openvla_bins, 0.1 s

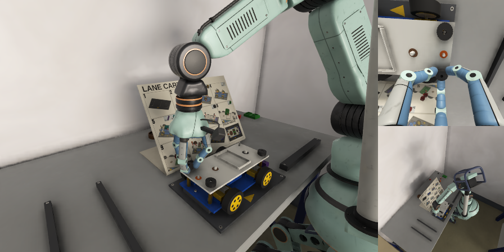R 0 99 479, 0 93 37, -98 8 -20, 19, tips 0 -16 146, 16 9 146, -15 9 146. Base. Camera 360, 0 -93 -37

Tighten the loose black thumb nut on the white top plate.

128 128 127 128 170 145 7 128 128 128 128 128 128 128 128 128 128 128 128
